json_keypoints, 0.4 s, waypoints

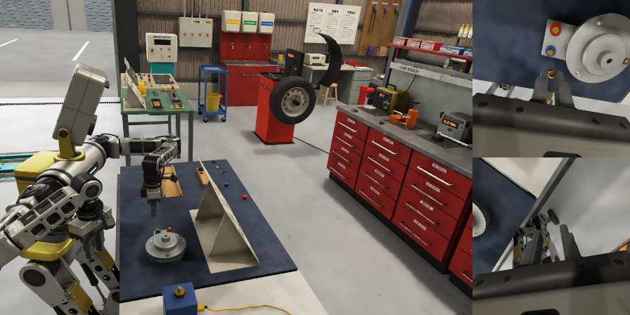R 263 -332 231, 0 0 -100, -35 -94 0, 29. L 330 21 135, 0 1 -100, 32 -95 -1, 12. Base. Camera 657 -1073 886, -2 91 -41, 100 5 6
{"right": {"points": [263.3, -332.2, 351.0, 271.8, -309.2, 230.9, 254.7, -355.7, 231.0]}, "left": {"points": [330.9, 20.4, 255.4, 335.6, 6.0, 135.3, 325.3, 36.3, 135.5]}, "base": [0.0, 0.0, 0.000]}

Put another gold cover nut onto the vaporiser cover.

{"right": {"points": [263.3, -332.4, 351.2, 271.8, -309.3, 231.2, 254.7, -355.7, 231.2]}, "left": {"points": [335.3, -49.8, 240.0, 339.6, -62.7, 120.0, 330.9, -36.7, 120.0]}, "base": [-0.1, 0.0, 0.000]}
